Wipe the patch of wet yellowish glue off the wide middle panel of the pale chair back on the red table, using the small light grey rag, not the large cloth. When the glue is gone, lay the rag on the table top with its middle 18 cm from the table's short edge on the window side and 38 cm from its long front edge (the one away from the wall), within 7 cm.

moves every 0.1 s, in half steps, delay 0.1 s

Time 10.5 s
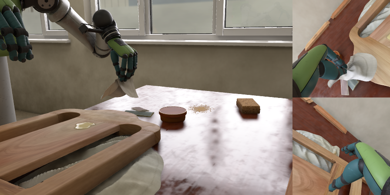C515 R433514393500600500586500449096t515488623i521606624m504606625r487607622l472604602e336503405 L480549499500600501427500568000t515463625i522452625m507451626r488453622l472452609e448531596

L478500456499506502500
L485500470499504502500
L490500485
hold
L500500500
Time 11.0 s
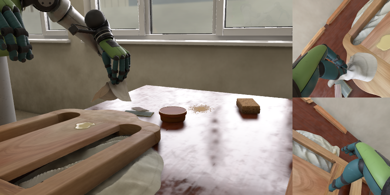C515 R433514393500600500586500449096t515488623i521606624m504606625r487607622l472604602e336503405 L475549490500600500429500571000t515463625i522452625m507451626r488453622l472452609e456532588

hold
hold
hold
hold
hold
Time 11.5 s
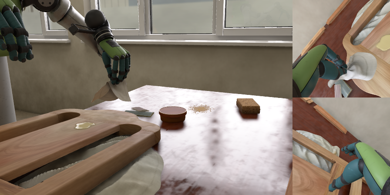C515 R433514393500600500586500449096t515488623i521606624m504606625r487607622l472604602e336503405 L475549490500600500429500571000t515463625i522452625m507451626r488453622l472452609e456532588

hold
hold
hold
hold
hold
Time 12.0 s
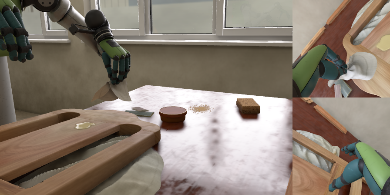C515 R433514393500600500586500449096t515488623i521606624m504606625r487607622l472604602e335503405 L475549490500600500429500571000t515463625i522452625m507451626r488453622l472452609e456532588

hold
hold
hold
hold
L494502487
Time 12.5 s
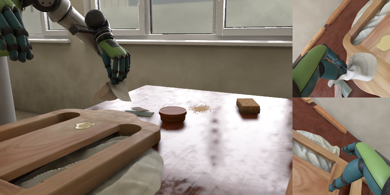C515 R433514393500600500586500449096t515488623i521606624m504606625r487607622l472604602e335503405 L475549490500600500429500571000t515463625i522452625m507451626r488453622l472452609e456532588

L487504471
L476504450
L468504434
L463506422
L464508420
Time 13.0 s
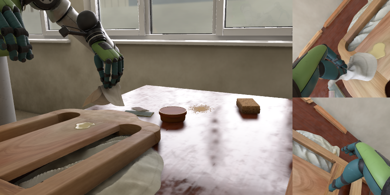C515 R433514393500600500586500449096t515488623i521606624m504606625r487607622l472604602e336503405 L469550478500600500430500571000t515463625i522452625m507451626r488453622l472452609e459536576

L463510422
L463514422
L465530427
L471548440
L481558458
